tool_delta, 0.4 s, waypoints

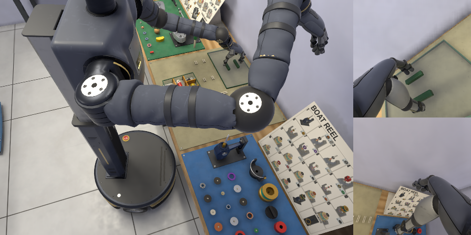R 362 481 556, 0 100 0, 100 0 0, 96, tips 15 -12 123, 21 106 124, 4 106 125, -13 107 122, -28 104 102. L 335 958 960, 0 100 0, -95 0 -31, 80, tips 15 1 125, 24 -95 126, 6 -94 125, -10 -40 66, -22 -39 60. Base. Camera 1764, 2 85 53, 100 -3 0

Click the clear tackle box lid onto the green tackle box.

R500500500t500500500 L501500512501501500499t500500500i500500500m500500500r500500501l500500500 B500500500
